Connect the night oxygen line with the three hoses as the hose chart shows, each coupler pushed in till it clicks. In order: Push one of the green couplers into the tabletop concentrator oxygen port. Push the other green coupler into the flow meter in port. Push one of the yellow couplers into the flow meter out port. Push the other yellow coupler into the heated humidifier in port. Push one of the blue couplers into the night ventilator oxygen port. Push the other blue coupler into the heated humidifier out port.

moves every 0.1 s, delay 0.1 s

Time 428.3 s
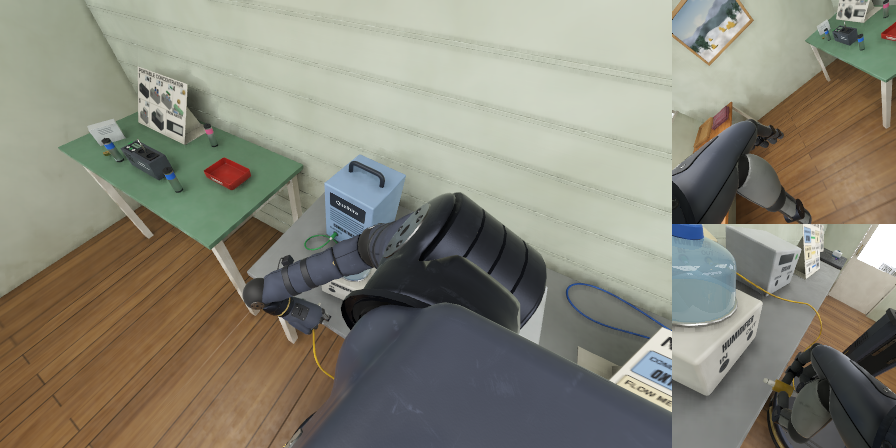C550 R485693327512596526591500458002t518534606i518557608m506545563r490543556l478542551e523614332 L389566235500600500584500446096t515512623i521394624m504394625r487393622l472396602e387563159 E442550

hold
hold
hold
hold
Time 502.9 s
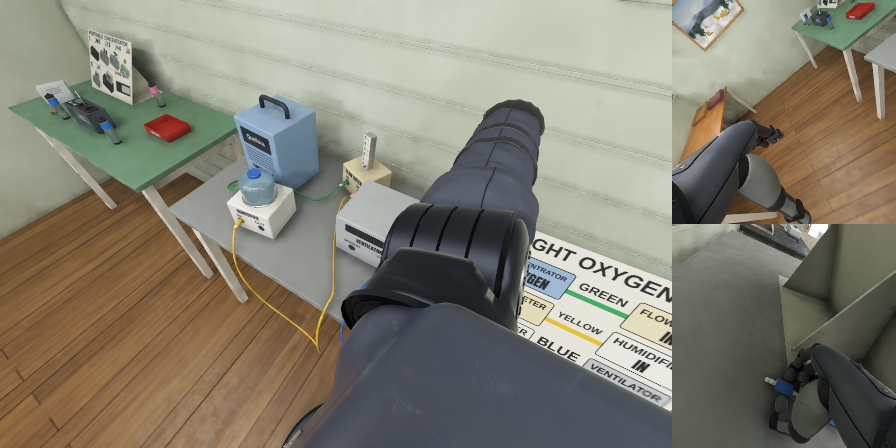C550 R607678355519597512558499418012t517528606i517566608m506543574r490540566l479539559e570558349 L389566235500600500584500446096t515512623i521394624m504394625r487393622l472396602e387563159 E442550

hold
Ri501495500
Rt500502500i501495500
Ri501495500
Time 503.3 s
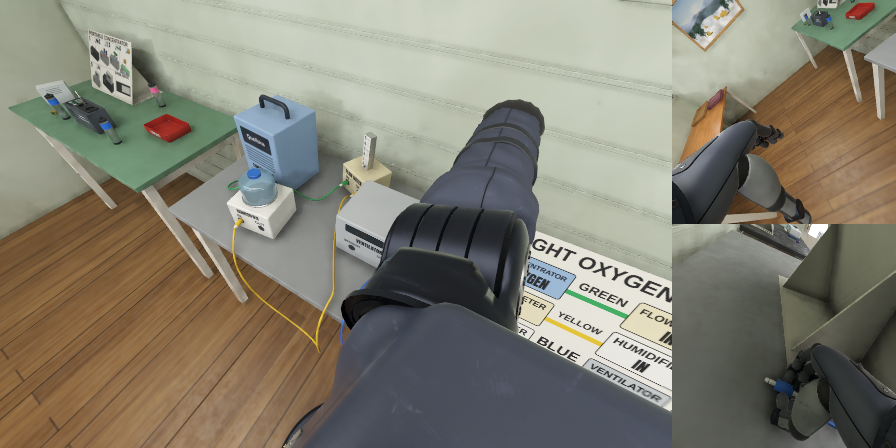C550 R607679355519597512558499418005t517532606i518561608m506543574r490540566l479539559e570558349 L389566235500600500584500446096t515512623i521394624m504394625r487393622l472396602e387563159 E442550

Rt500497500i500499500
Rt500502498i500497498m500501499r500500499
Rt501507497i501494496m500500497r500500497l500500498
Rt501510496i501492495m500500497
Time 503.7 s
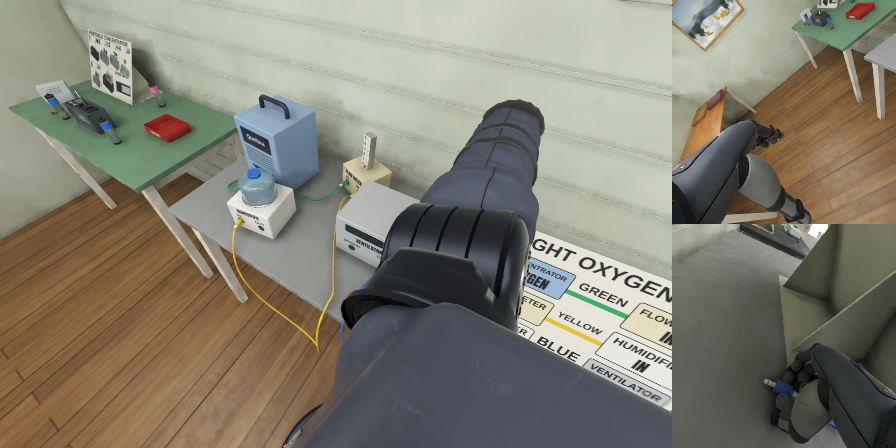C550 R607679355519597512558499418004t517532606i518559607m506543573r490540565l479539559e570558349 L389566235500600500584500446096t515512623i521394624m504394625r487393622l472396602e387563159 E442550

Rt501508497m500500497r500500497l501500497
Rt501509496i502491496m500500497r500500497
Rm500500497l501501498
Rm500500497r500500497l500500498
Ri501490495m500500497l500500498
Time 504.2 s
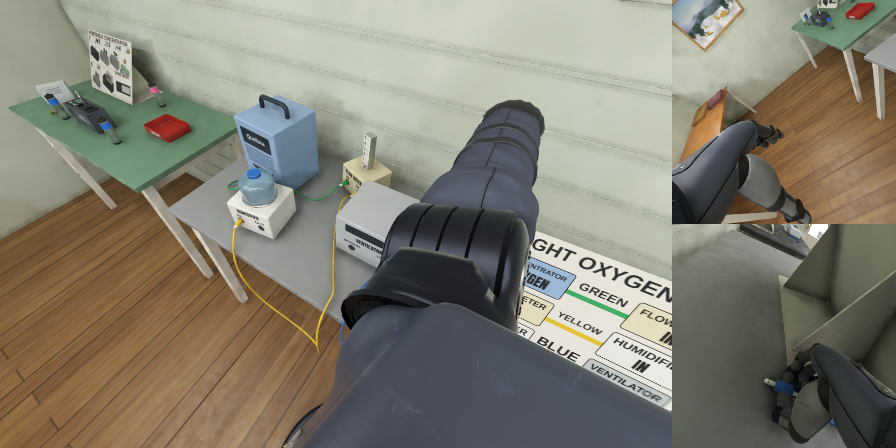C550 R607679355519597512558499418002t517534605i519558607m506543569r490540561l479539556e570558349 L389566235500600500584500446096t515512623i521394624m504394625r487393622l472396602e387563159 E442550

Rm500500497r500501497l500500498
hold
Rm500501498r500501498l500501498
hold
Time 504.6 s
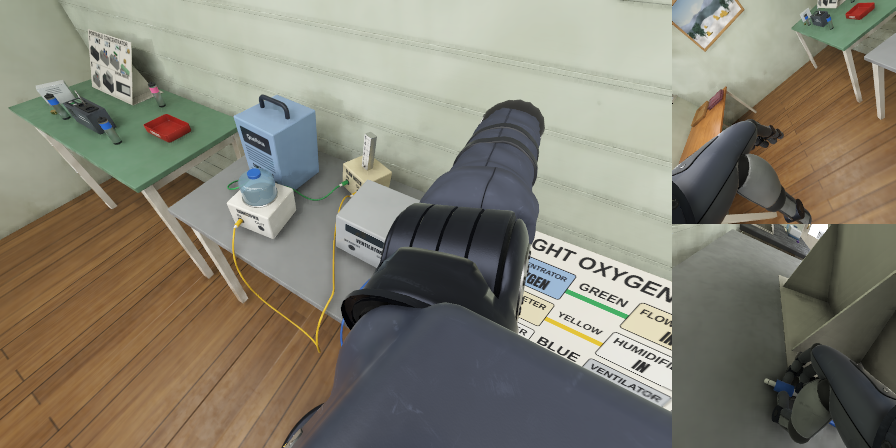C550 R607679355519597512558499418002t517534605i518558607m506543565r490540558l479540553e570558349 L389566235500600500584500446096t515512623i521394624m504394625r487393622l472396602e387563159 E442550

hold
R500498500m500501499r500501499l500501499 L500498500
R500492500e500493500 L500492500e500492500
R500484500e500485500 L500484500e500484499
R500478500r499502499e500478500 L500478499e500478500
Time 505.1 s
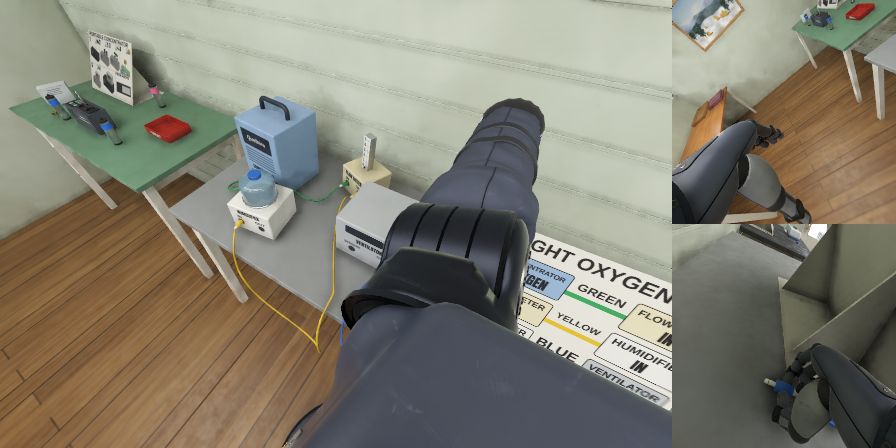C550 R607678355519597512558499418003t517534605i518558607m506545563r490542556l478541551e570559349 L389565235500600500584500446096t515512623i521394624m504394625r487393622l472396602e387564159 E442550

R500474499e499474501 L500474499e499476502
R500474500e499475501 L500474500e499477502
R500477500e500477500 L500477500e500478501
R500478500e500479500 L500479500e500478500
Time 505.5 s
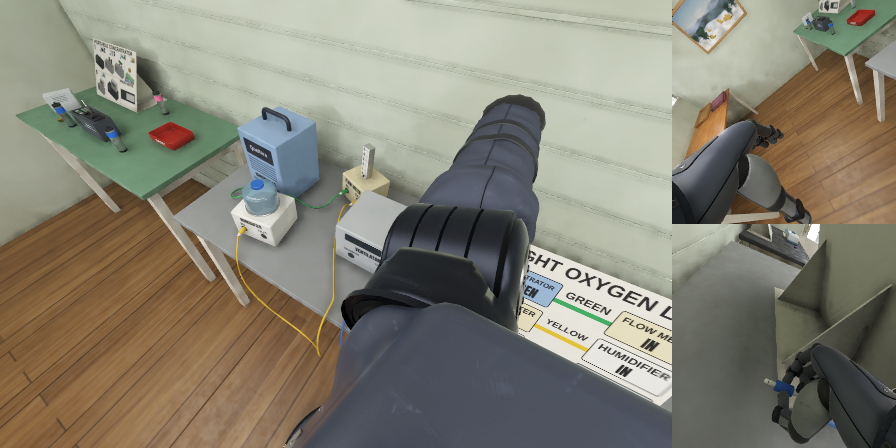C550 R607677355519597512558499418003t517534605i518558607m506545563r490543556l478541551e569557349 L389564235500600500584500446096t515512623i521394624m504394625r487393622l472396602e386564160 E442550

R500479500e500480500 L500479500e500479499
R500482500e501483499 L500482499e501480498
R500488499e502489498 L500488499e502485496
R500495499
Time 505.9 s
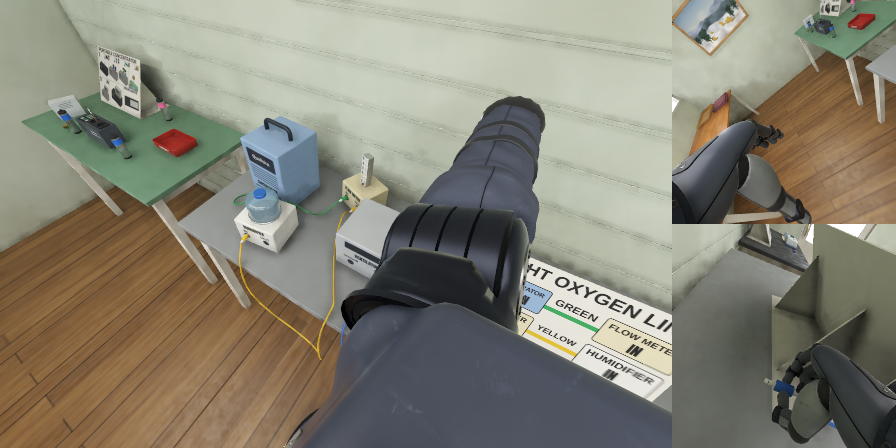C550 R607678356519597512558499418003t517534605i518558607m506545563r490543556l478541551e569558349 L389565235500600500584500446096t515512623i521394624m504394625r487393622l472396602e387564160 E442550

hold
hold
hold
hold
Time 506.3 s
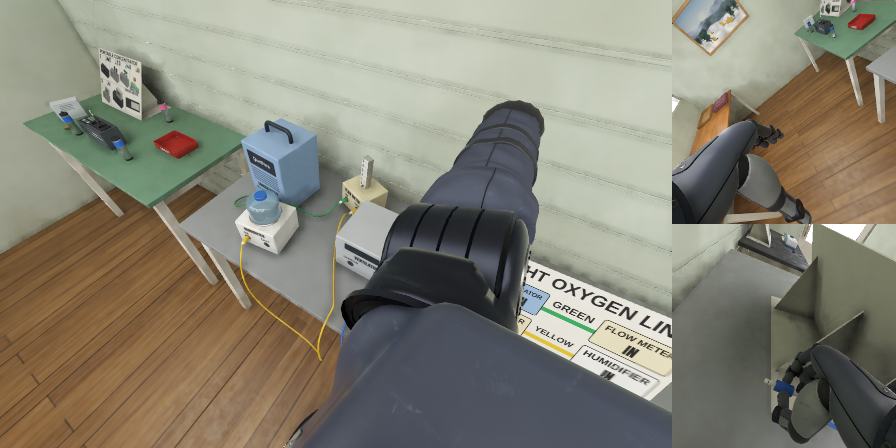C550 R607679355519597512558499418003t517534605i518558607m506545563r490543556l478541551e570558349 L389566235500600500584500446096t515512623i521394624m504394625r487393622l472396602e387563159 E442550

R492499502502499501500t501509496
R483499505504497502500t501510496i502489494
R476498508507496503500
R473499508508495504500
